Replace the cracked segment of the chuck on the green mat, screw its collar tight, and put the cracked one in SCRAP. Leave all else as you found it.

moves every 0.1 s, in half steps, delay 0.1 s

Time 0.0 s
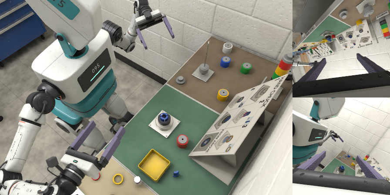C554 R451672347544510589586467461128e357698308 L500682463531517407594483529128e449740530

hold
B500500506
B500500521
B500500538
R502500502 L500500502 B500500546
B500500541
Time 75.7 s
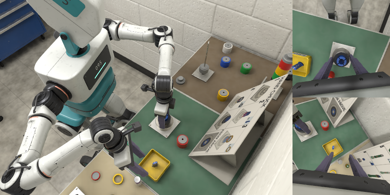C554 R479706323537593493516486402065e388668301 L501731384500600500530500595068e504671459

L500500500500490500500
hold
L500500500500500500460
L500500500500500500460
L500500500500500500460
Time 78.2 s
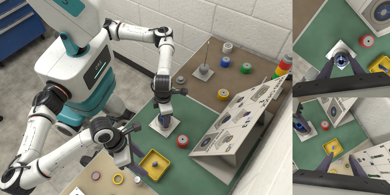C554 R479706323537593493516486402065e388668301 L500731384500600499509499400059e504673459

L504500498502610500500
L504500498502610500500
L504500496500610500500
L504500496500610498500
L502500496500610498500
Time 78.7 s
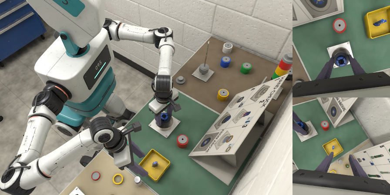C554 R479706323537593493516486402065e388668301 L500731385499600500419500441059e504674459

L502500496500584498500
L502500496498540498500
hold
hold
L502500496500500500514
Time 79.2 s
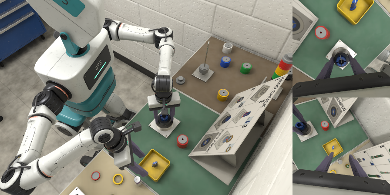C554 R479706323537593493516486402065e388668301 L500731385500600500401500486059e504674459

L502500496500500500509
hold
hold
hold
L500500500
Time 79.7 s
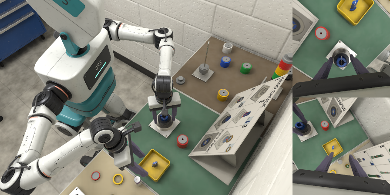C554 R479706323537593493516486402065e388668301 L501731384500600500401500486068e504674458

L500500500500492500500
L500500500500454498500
L500500500500412498500
L500500500500394500500
L500500500500392500500
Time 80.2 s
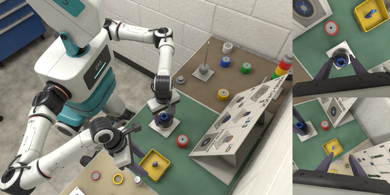C554 R479706323537593493516486402065e388668301 L501731384500600500416500445068e504673458

L500500500500390500500
L500500500500390500500
L500500502500390500500
L500500502498390500500
L500500500498390500500
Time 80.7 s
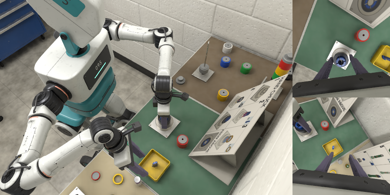C554 R479706323537593493516486402065e388668301 L501731384500600500505500400068e504673458

L500500500500390500500
L500500500500392500500
L500500500500392500500
L500500500500390500500
L500500500500390500500
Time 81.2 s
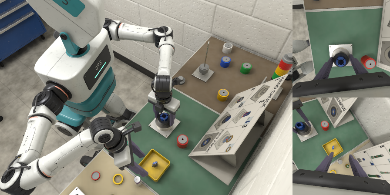C554 R479706323537593493516486402065e388668301 L501731384500600500588500453068e504672459

L500500500500390500500
L500500500500390500500
L500500500500390500500
L500500500500392500500
L500500500500392500500e500502502
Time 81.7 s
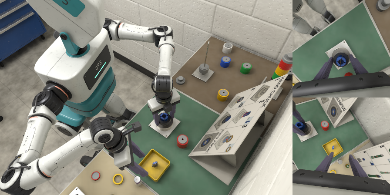C554 R479706323537593493516486402065e388668301 L501731384500600500585500552068e504671459

L500500500500390500500
L500500500500390500500
L500500500500398498500
L500500502500436500500
L500500502500478500500
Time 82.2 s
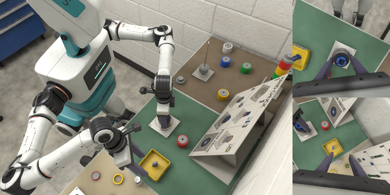C554 R479706323537593493516486402065e389668301 L501731384500600500506500600068e504671459

L500500500
L500500500500500500460
L500500500500500500460
L500500500500500500460
hold
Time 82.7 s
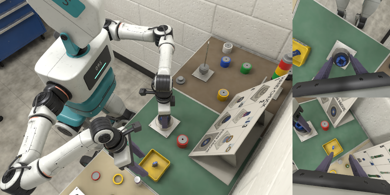C554 R479706323537593493516486402065e389668301 L501731384500600499501501600068e504671460

hold
L500500500500500500460
L500500500500508500490
L500500500500546500490
L500500500500588500490
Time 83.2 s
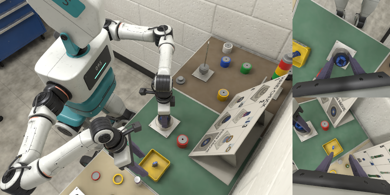C554 R479706323537593493516486402065e389668301 L501731385500600500508500600059e504671460

L500500500500606500500
L500500500500610500500
L500500500500610500500
L500500500500610500500
L500500500500610500500
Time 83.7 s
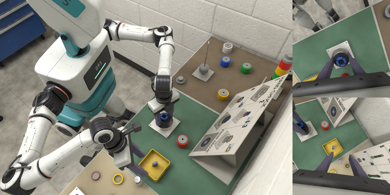C554 R479706323537593493516486402065e389668301 L501731384500600500583500556059e504672459

L500500500500610500500
L500500502500608500500
L502500502500608500500
L502500502500610500500
L502500500500610500500
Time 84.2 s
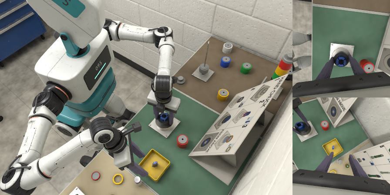C554 R479706323537593493516486402065e389668301 L500731384500600500586500449059e504673459

L502500500500610500500
L502500500500610500500
L502500500500610500500
L502500500500610500500
L502500500500610500500
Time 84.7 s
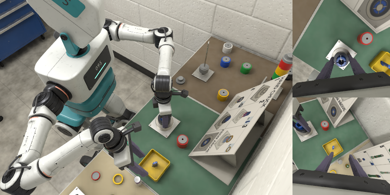C554 R479706323537593493516486402065e389668301 L500731385500600500499500400059e504673459

L502500500500608500500
L502500500500608500500
L502500500500610500500
L502500498500610500500
L502500498500602500500
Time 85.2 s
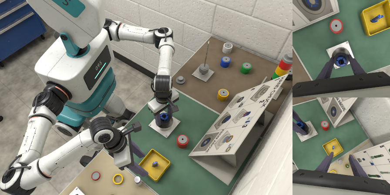C554 R479706323537593493516486402065e389668301 L500731385500600500414500449059e504674459

L502500498500564500500
hold
L502500498500504500500
hold
hold
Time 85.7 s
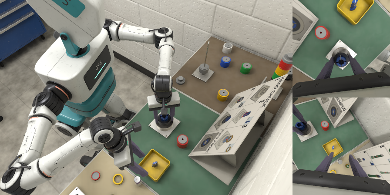C554 R479706323537593493516486402065e389668301 L500731385500600500401500486059e504674459

L502500498500498500514
L502500498500498500509
hold
hold
hold
hold
